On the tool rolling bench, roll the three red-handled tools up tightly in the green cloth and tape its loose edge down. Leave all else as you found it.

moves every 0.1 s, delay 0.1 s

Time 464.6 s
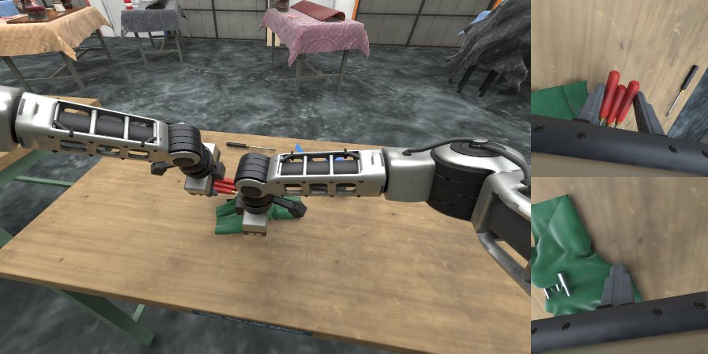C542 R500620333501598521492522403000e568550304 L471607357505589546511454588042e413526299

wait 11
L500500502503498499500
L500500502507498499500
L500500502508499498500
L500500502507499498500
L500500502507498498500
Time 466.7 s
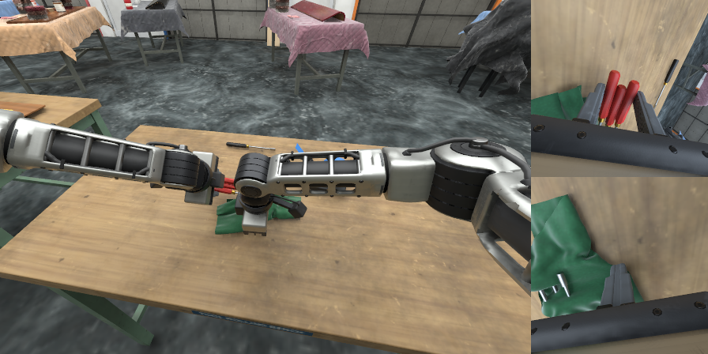C542 R500620333501598522492522403000e568550304 L471608358507575565510434575042e410531297

L501498503508499498500
L500498503507499498500e499505500
L500498503507498498500
L500498502507499498500
L500499502507499498500
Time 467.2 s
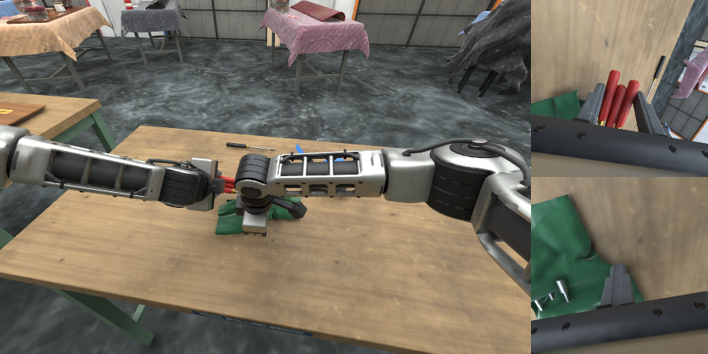C542 R500620333501598522492522403000e568551304 L471607359508566575509425565042e408535297

L500499502507499499500
hold
L500499501501499499500
hold
L500500500
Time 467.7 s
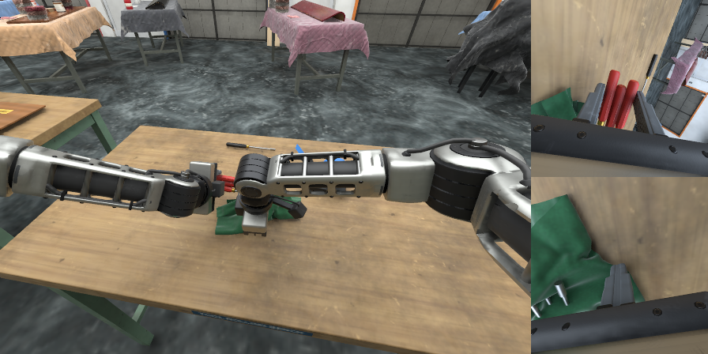C542 R500620333501598521492522403000e568550304 L471607360508561579508421560042e408537296

hold
hold
hold
hold
hold
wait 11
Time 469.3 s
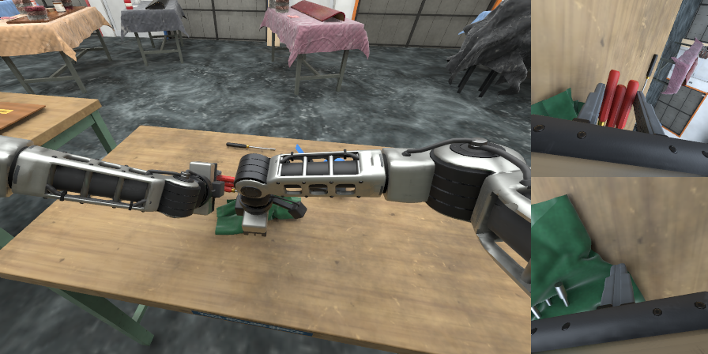C542 R500620333501598522492522403000e568550304 L471607359508561579508421560042e408537296

hold
hold
hold
hold
hold
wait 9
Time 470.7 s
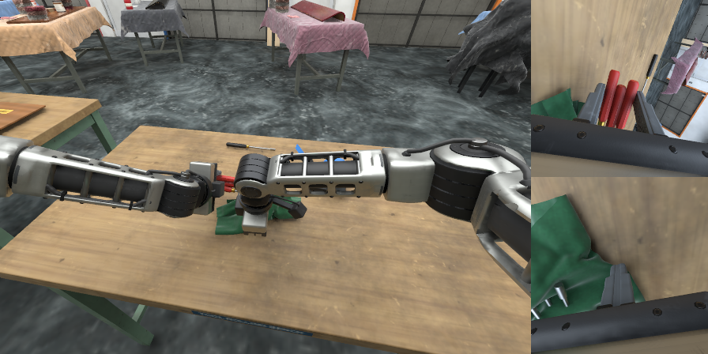C542 R500620333501598522492522403000e568550304 L471607359508561579508421560041e408537296

hold
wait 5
L500500500496499499500
L500500499491499500500
L500500499489500501500
L499501499488499500500
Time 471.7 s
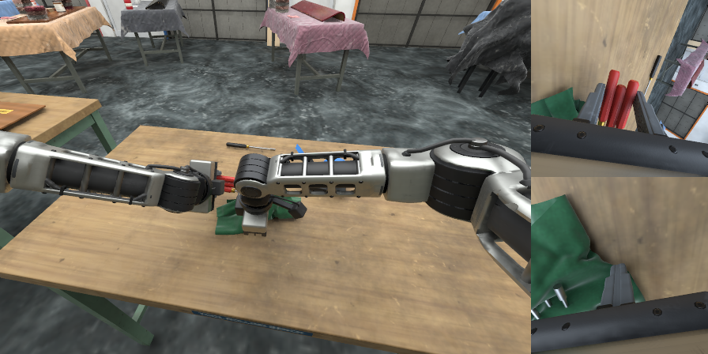C542 R500620333501598522492522403000e568550304 L472607359507567573509426567041e409534297

L499500499488499500500
L500500499489499500500
L500500500489499500500e508486504
L500501500488499500500
L500501499488499500500
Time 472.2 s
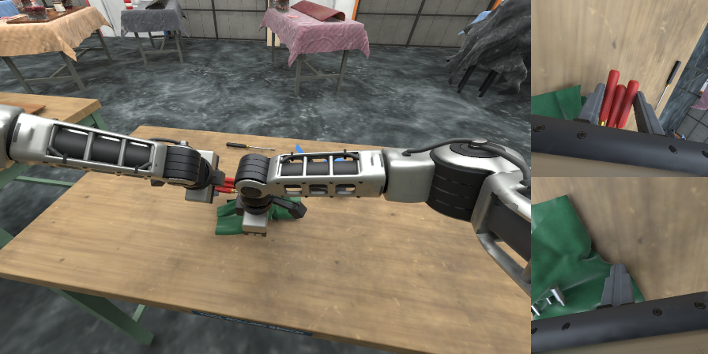C542 R500621333501598521492522403000e568551304 L471608358506582557510443581042e412527299

L500501499489499500500
L500501500491499500500
L500501500492499500500
L500501501493499500500
L500501502493500501500
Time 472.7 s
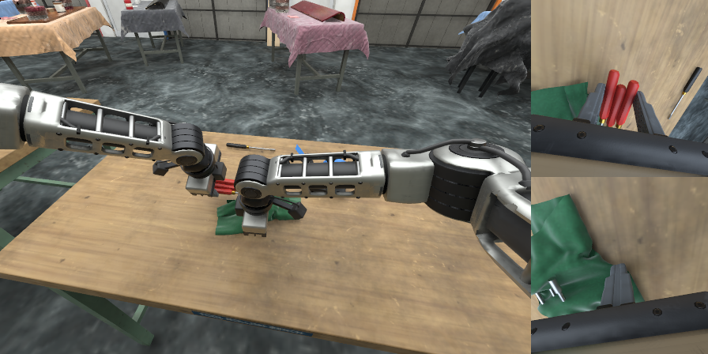C542 R500621333501598522492522403000e568551304 L471609358504591541510459591041e415525300

L500501502492500501500
L500500502492499500500
L500500502493499500500
L500500502493499500500
L501500502493499500500
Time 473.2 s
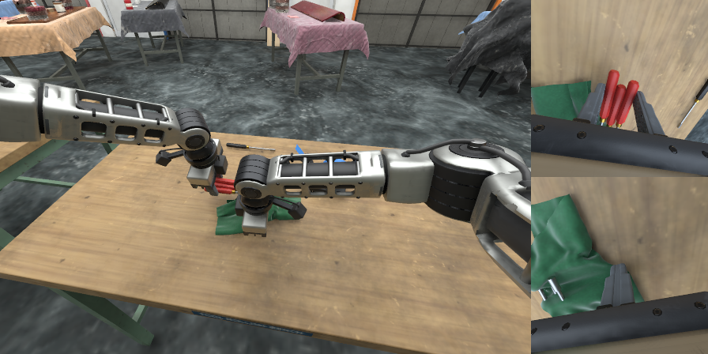C542 R500621333501598522492522403000e568551304 L471609358503596527511473596041e419526302

L501500501493499501500
L500500500493499501500
L500500500493499500500
hold
hold
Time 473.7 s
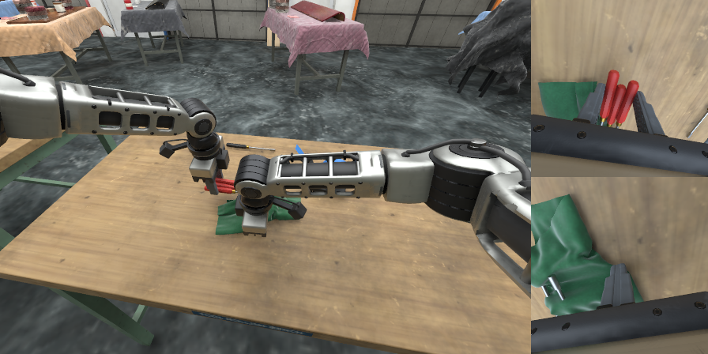C542 R500621333501598521492522403000e568551304 L471609359502599514511486598041e423528304

hold
hold
hold
hold
hold
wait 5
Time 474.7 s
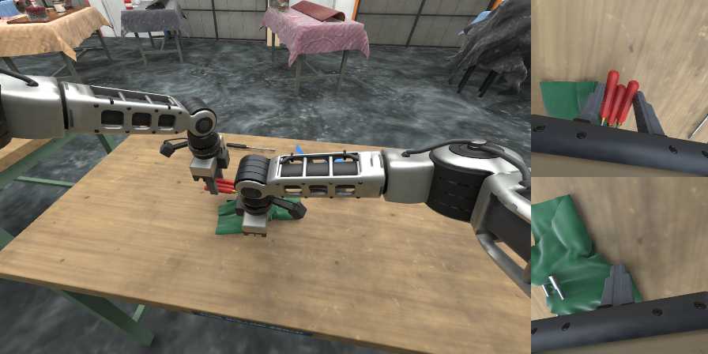C542 R500621333501598521492522403000e568551304 L471609359501599514511486598041e423528304

hold
hold
hold
hold
hold
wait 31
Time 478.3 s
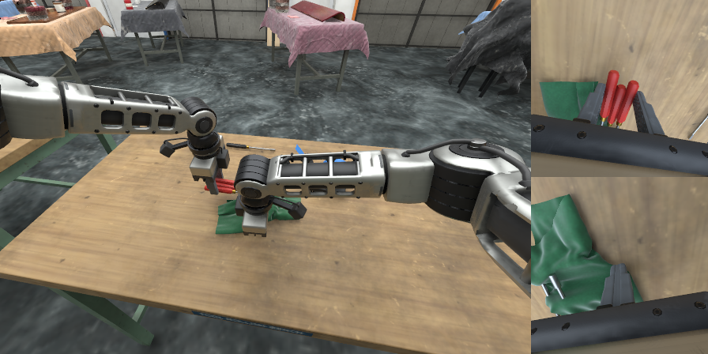C542 R500621333501598521492522403000e568551304 L471609359501599514511486598041e423528304

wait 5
L500500502
L500500504
L501499504
L501499504e502497500
L500499504501499499500
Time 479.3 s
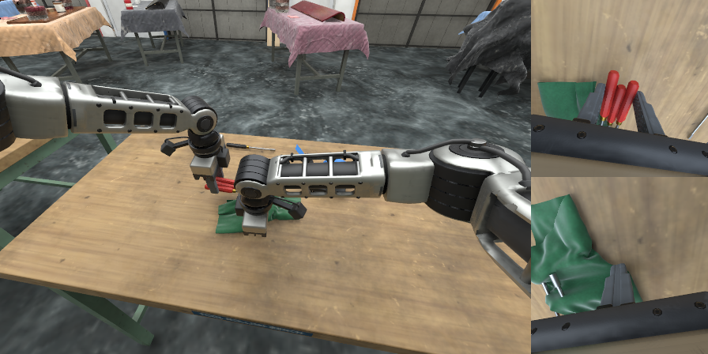C542 R500620333501598522492522403000e568551304 L472609360501599514512486598041e424528304

L500499505
L500499505502499499500
L501499504
L501499504
L501498504
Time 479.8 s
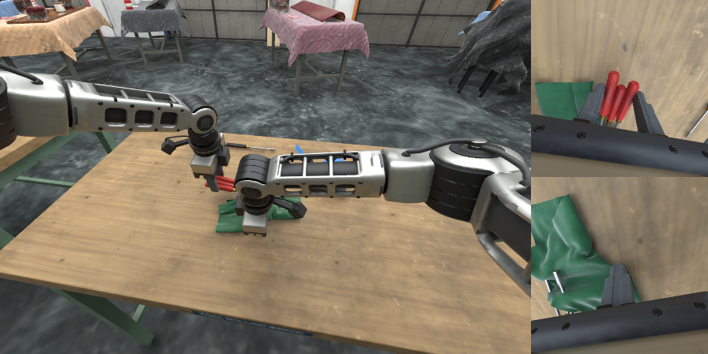C542 R500620333501598522492522403000e568551304 L472609361502599515512485598042e424528305

L500498504
L500499504502498499500
hold
L500499503
hold
hold
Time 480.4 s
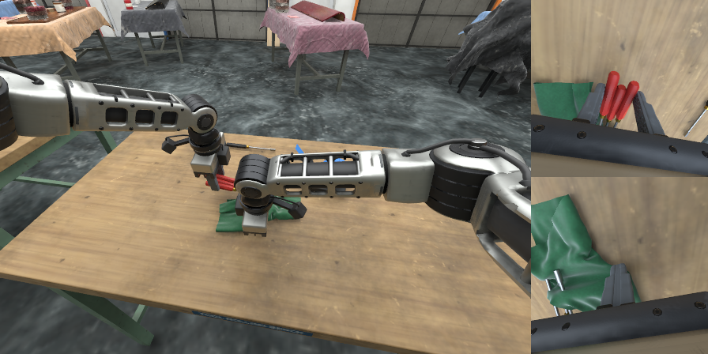C542 R500620333501598522492522403000e568551304 L472609362502599515512484598042e424528305

hold
hold
hold
hold
hold
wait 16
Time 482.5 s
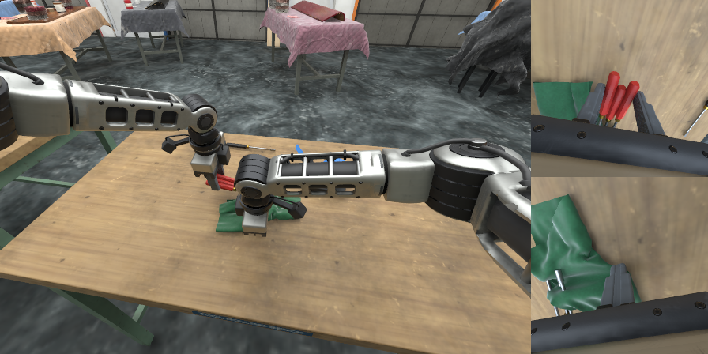C542 R500620333501598522492522403000e568551304 L472609362502599516512484598042e424528305

hold
hold
hold
hold
hold
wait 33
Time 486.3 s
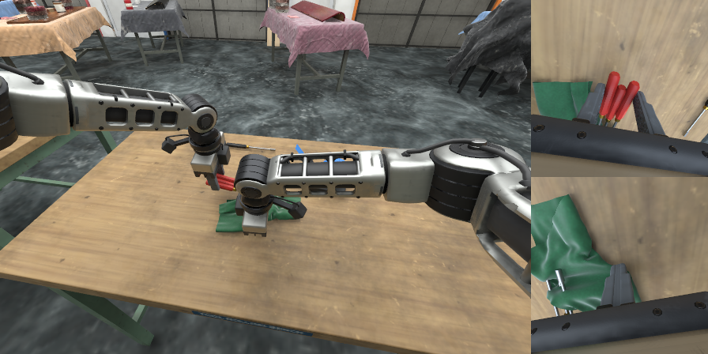C542 R500620333501598522492522403000e568551304 L472609362502599516512484598042e424528305

hold
hold
hold
hold
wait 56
L500500500
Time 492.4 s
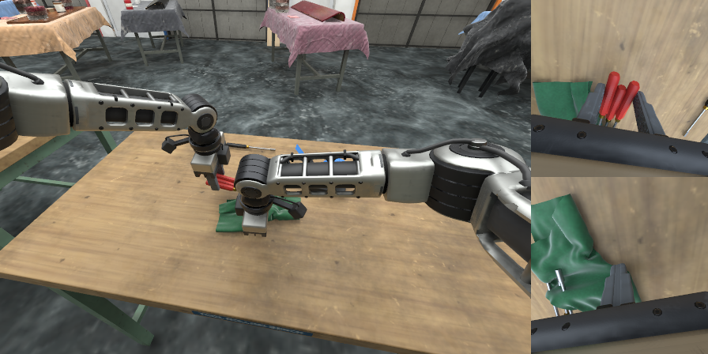C542 R500620333501598522492522403000e568551304 L472609362502599516512484598042e424528305

R501504498499500500500 L499500499500499500500
R500500498499502502500 L499500498
R500494497498503504500 L500500497499499500500
R499489498498504506500 L500499497
R498486499498505506500 L500499499499499500500
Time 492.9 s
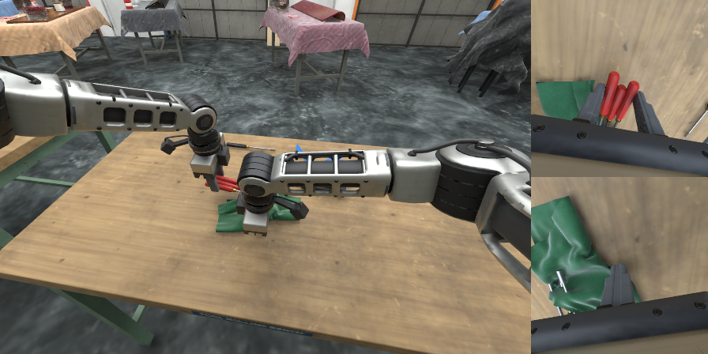C542 R500618332496598520487519403000e571550303 L472608360502599515511485598041e423528304

R495488499499508507500 L500500499
R493492500500510508500 L500500499499500500500
R490495500500511509500
R486495500500511509500 L500500500
R485496501501511509500
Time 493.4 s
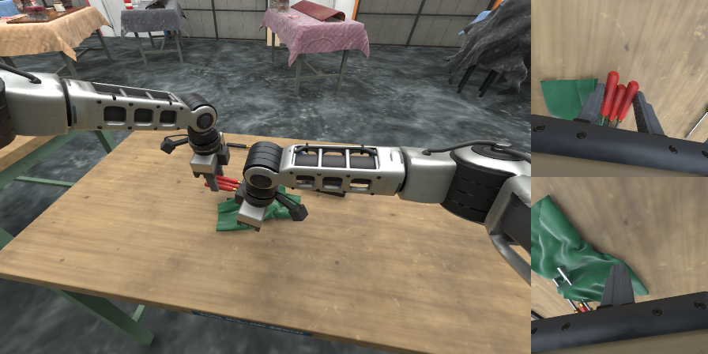C542 R496613332485597520466514407000e573552303 L471608360502599513511486598041e424528304

R483497501501511509500
R484498500500511509500e497504500
R485499501501511509500
R486500501502511508500
R486501501502510507500
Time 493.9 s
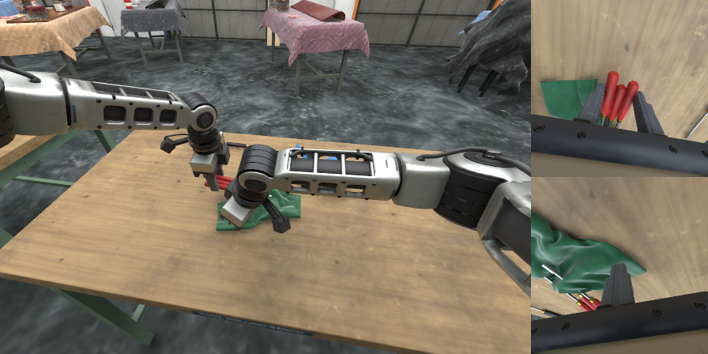C542 R487612333474593526445509417000e571554302 L472608360502599513511486598041e424527304

R486503501502509507500 L500500500498500500500
R486505501503509507500 L500500500496500500500
R486506501503510507500 L500500501496500501500
R488506501502510507500 L500500502496500501500
R491506502502510507500 L500500502495500500500
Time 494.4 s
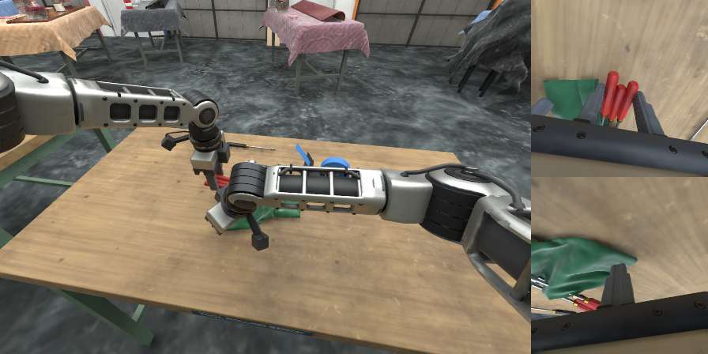C542 R479614333468588536430503429000e568560300 L471608361501600507511493599041e426529305

R493506502503509507500 L500501502495500500500
R496507501502505504500 L501500501496500501500
R498508500 L501500500496500501500
R499507501 L500500500
R499507501500500500500
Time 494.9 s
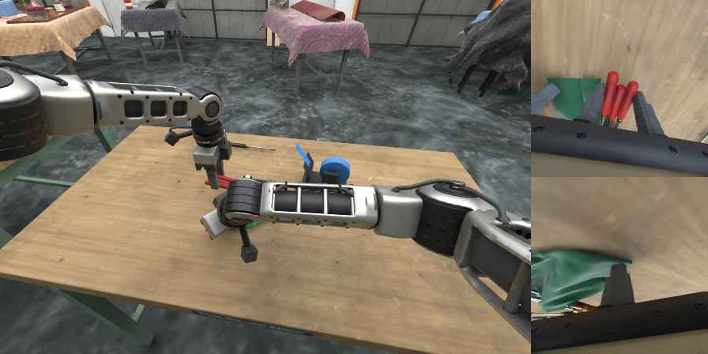C542 R477618334466585541424500435000e567565299 L472608361500600500511500599041e430531306

R500506500
R500504500
hold
hold
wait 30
L499500498500495499500
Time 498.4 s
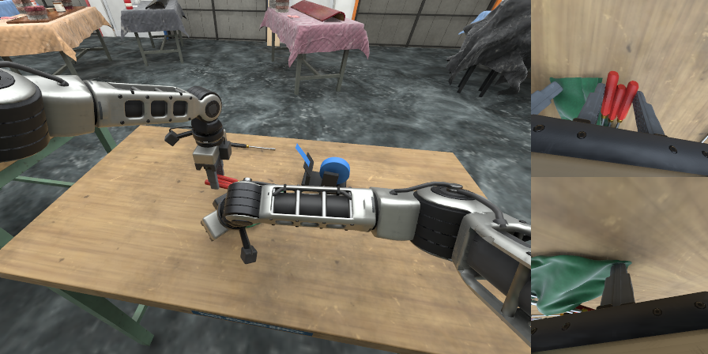C542 R477619334465584541424500435000e566565299 L471608361500600500511500599041e430531307

L498501495500489498500e492495497
L498501494500487497500e491494497
L499501494500488497500
L499500495500488498500
L499501495500488498500
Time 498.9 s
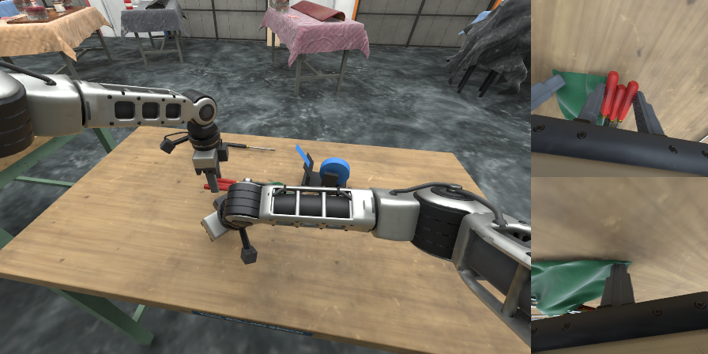C542 R477619334465584541424500435000e566566299 L471609358504600500491500600041e426529305

L498501495500487497500
L498501495500487497500
L500500495500488498500
L501501495501489498500
L502502495501489498500
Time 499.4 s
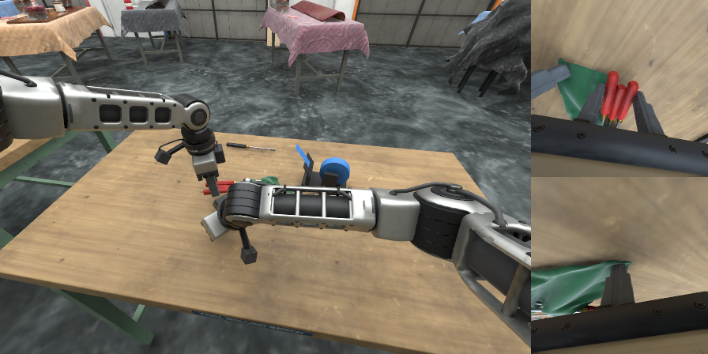C542 R477619334465584541424500435000e566565298 L470609355507600502468500595041e421529303

L502502495501489498500
L503501495501489498500e497494498
L504501494501488498500
L505501495501488498500
L504501496501489498500
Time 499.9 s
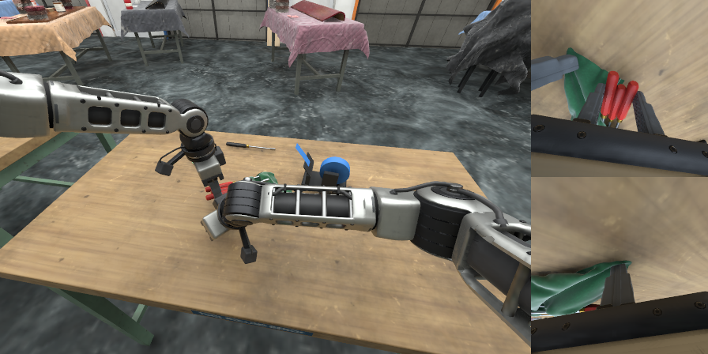C542 R477619334465584541424500435000e567565299 L472610352509599506448500585041e419526302

L503500497501489498500
L502500499501489498500
L501500501500493499500
L501500502500497500500
L501499504500498500500
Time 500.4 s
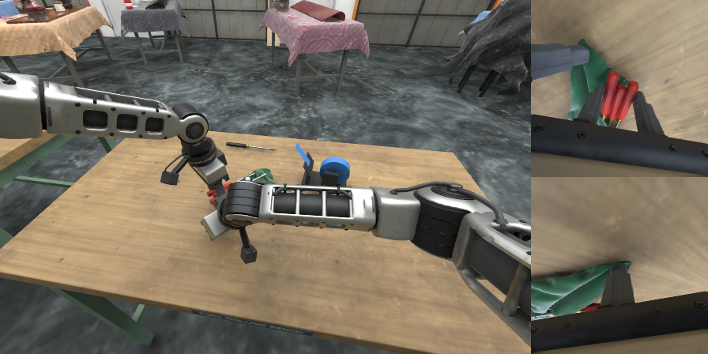C542 R477619334465584541424500435000e567565299 L473610351510599508435500576041e419526302

L501499505500498499500
L501499505501498499500
L501499505501498500500
L501499505500498500500
L501500503500498500500
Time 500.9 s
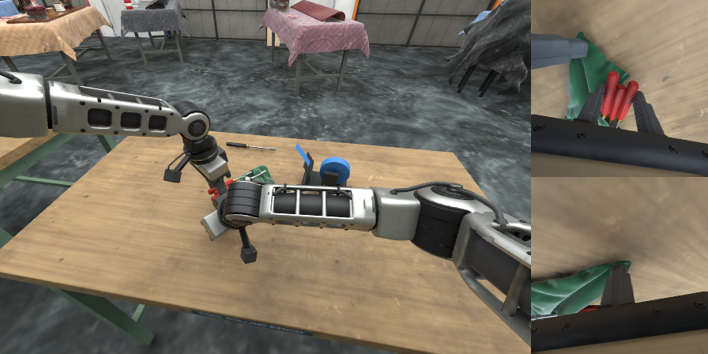C542 R477619334465584541424500435000e567565299 L474610353510599509432500573041e420526303

L500500502
hold
hold
hold
hold
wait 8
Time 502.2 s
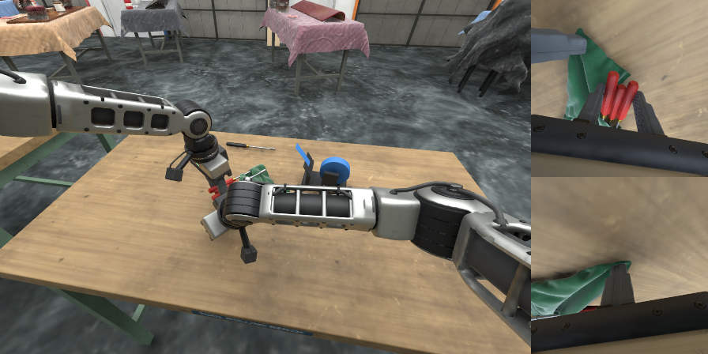C542 R477619334465584541424500435000e567565299 L474610354510599509431500573041e421526303

hold
hold
hold
hold
hold
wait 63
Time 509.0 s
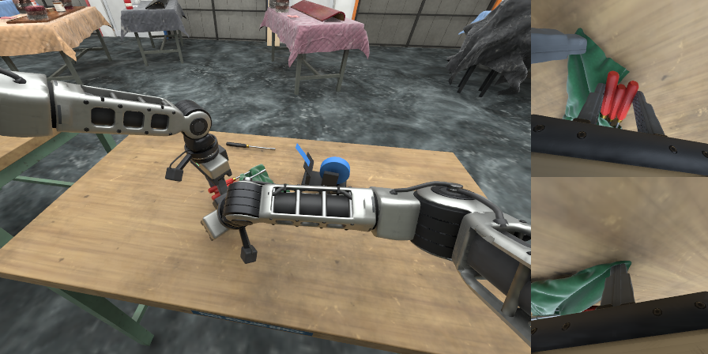C542 R477619334465584541424500435000e567565299 L474610354510599509431500573041e421526303

hold
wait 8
L500500503
L500499505
L501499506
L501499506
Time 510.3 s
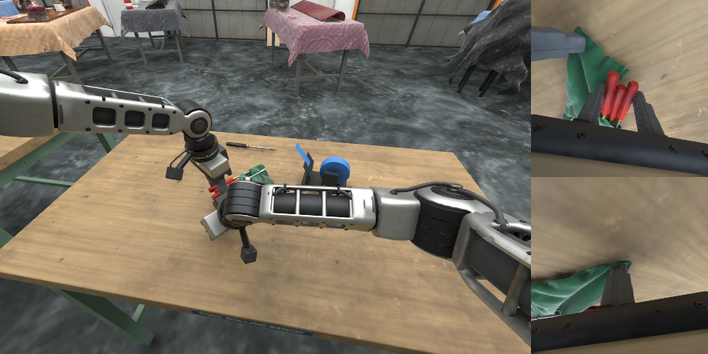C542 R477619334465584541424500435000e567565299 L474609355510599509431500573041e421527303

L501499504
L501499504
L500499504
L500499504
L500499503
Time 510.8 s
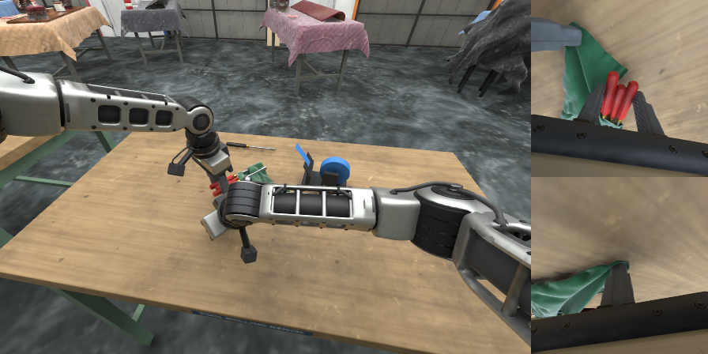C542 R477619334465584541424500435000e567565299 L474609357510599509431500573041e422527304

hold
L500499502
hold
hold
hold
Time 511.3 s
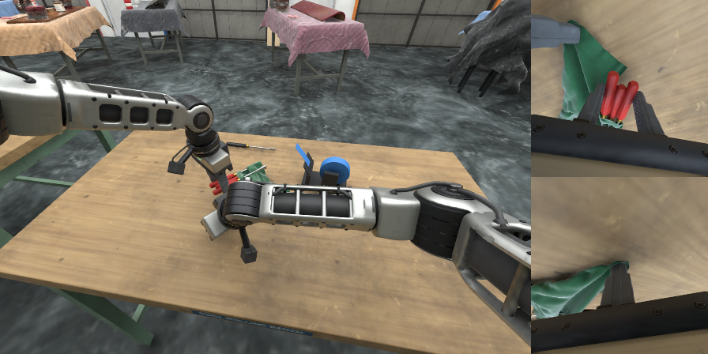C542 R477619334465584541424501435000e567565299 L474609357510599509431500573041e423527304

hold
hold
hold
hold
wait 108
L499497500499501498500
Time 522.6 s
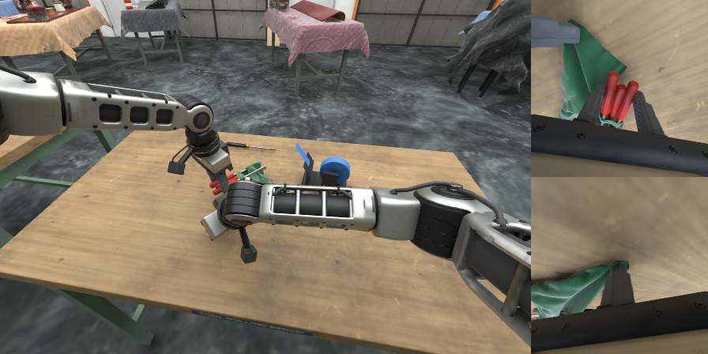C542 R477619334465584541424501435000e567565299 L474609357510599509431500573041e423527304

L499494499498502497500
L498492499498502498500
L498492499498502498500
L498493500498502498500
L498493499498502498500
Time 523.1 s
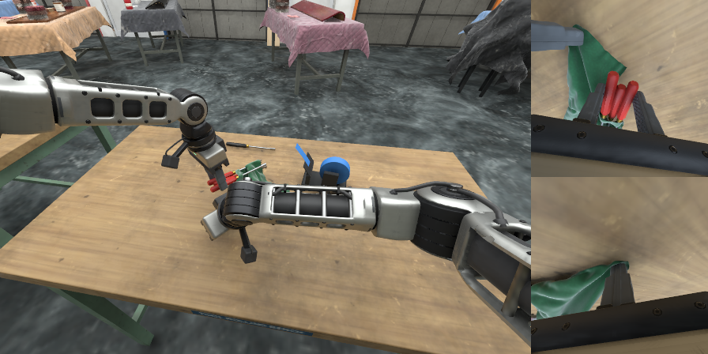C542 R477619334465584541424500435000e567565299 L473605357514599504435506575041e420527303

L498492499498503497500
L498492499498503497500
L498493499498502498500e498496499
L498493499498502498500
L498492499498503498500
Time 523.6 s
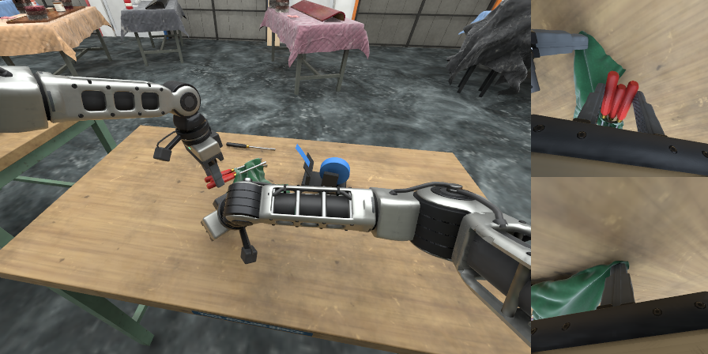C542 R477620334465584541424500435000e566566298 L472602356518598499439512578041e419527302

L497492499498504497500
L497492499498505497500
L497492499498505498500
L497491499498505498500
L497491498497505498500
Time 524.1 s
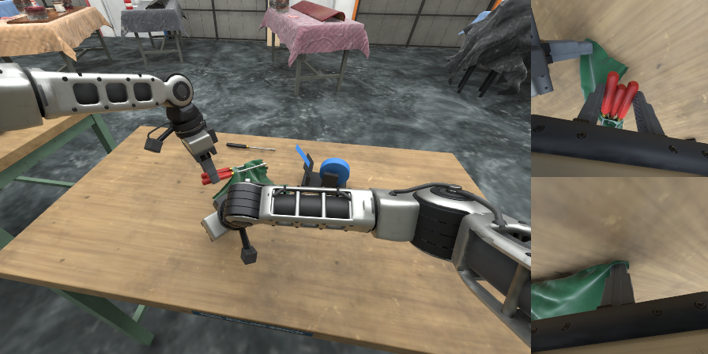C542 R477620334465584541424500435000e566566298 L470597355521597493448518583041e418527302

L497492498497505498500
L498492499498505498500
L497493499498505498500
L497494498498505498500
L499496498498505497500
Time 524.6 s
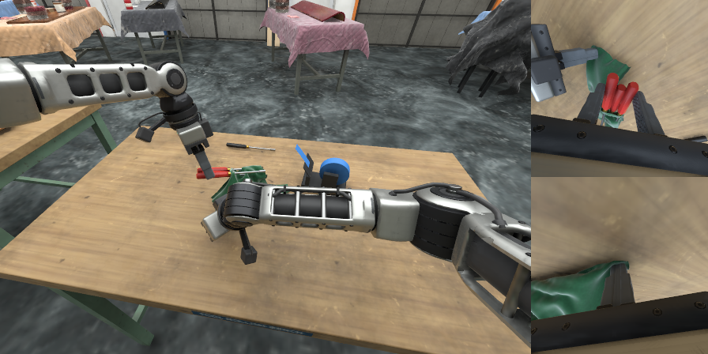C542 R477620334465584541424500435000e566566298 L469593353523596486457523587041e417527302

L499498500498504498500
L499499501498502499500
hold
hold
hold
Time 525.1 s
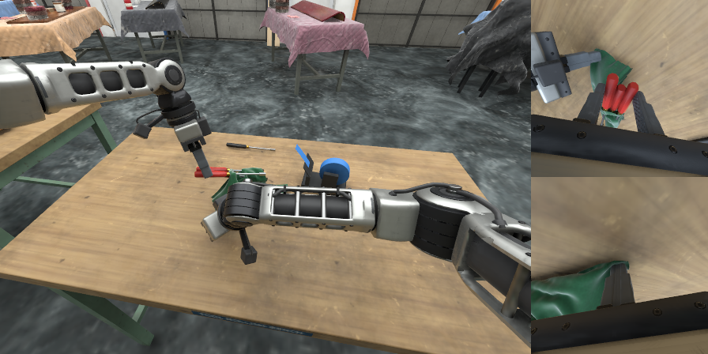C542 R477620334465584541424500435000e566566298 L468593353525595482461526588041e418528302

hold
hold
hold
hold
hold
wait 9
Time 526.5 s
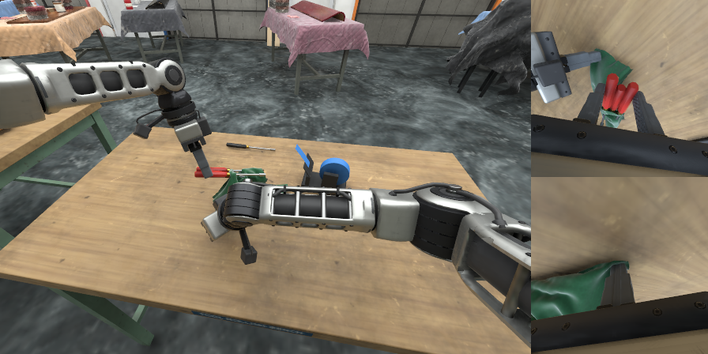C542 R477620334465584541424500435000e566566298 L468593353524595482461526588041e418528302

hold
hold
hold
L500500500
hold
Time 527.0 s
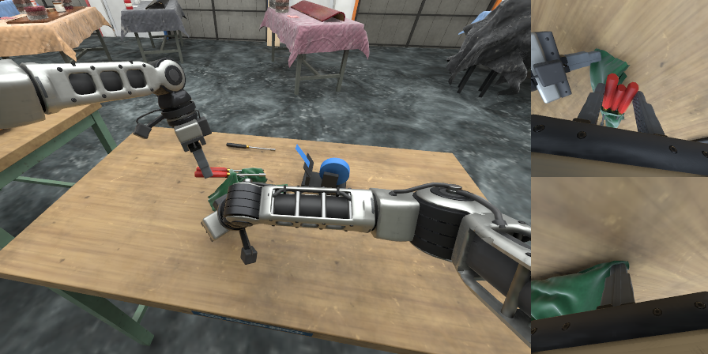C542 R477620334465584541424500435000e566566298 L468593353524595482461526588041e418528302

hold
hold
hold
hold
hold
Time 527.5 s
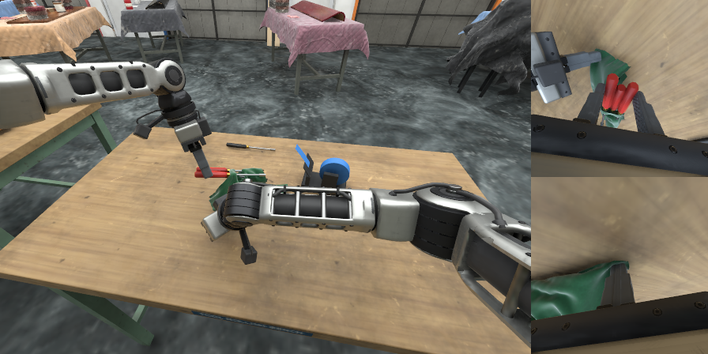C542 R477620334465584541424500435000e566566298 L468593353524595482461526588041e418528302

hold
hold
hold
hold
hold
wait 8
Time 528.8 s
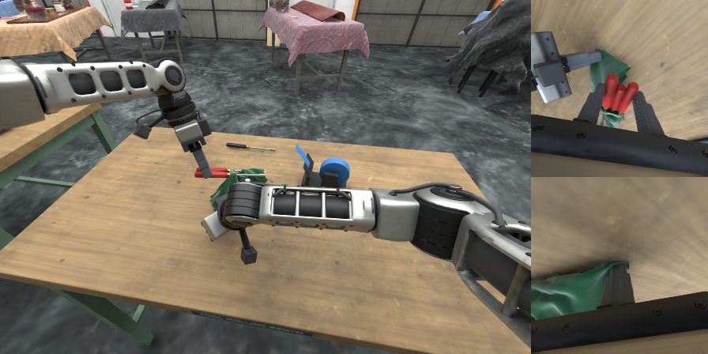C542 R477620334465584541424500435000e566566298 L468593353524595482461526588041e418528302

hold
hold
hold
hold
hold
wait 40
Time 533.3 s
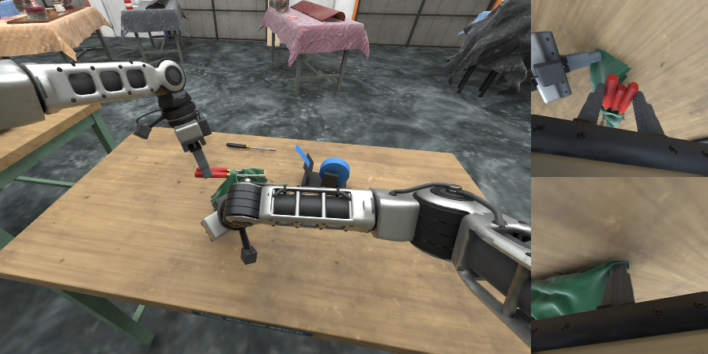C542 R477620334465584541424500435000e566566298 L468593353525595482461526588041e418528302

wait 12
L499500504501506501500
L498500508502512502500
L498501509502513502500
L497501508503513502500
L497501507503513503500e511498504
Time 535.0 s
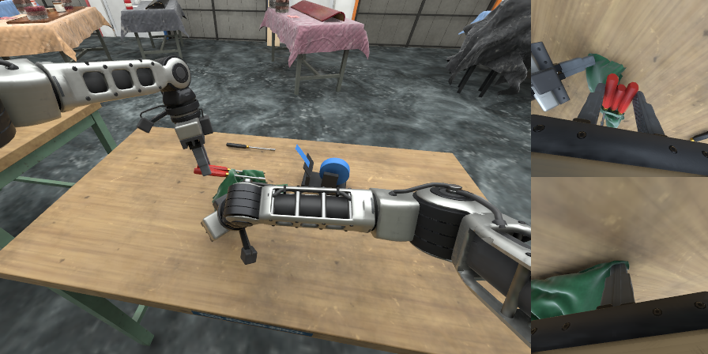C542 R477620334465584541424500435000e566566298 L467593357518597482478522595041e423528304

L497501507503514503500e512497504
L497501507502514503500
L497501507502513502500
L496501507503512502500
L496500506503511501500
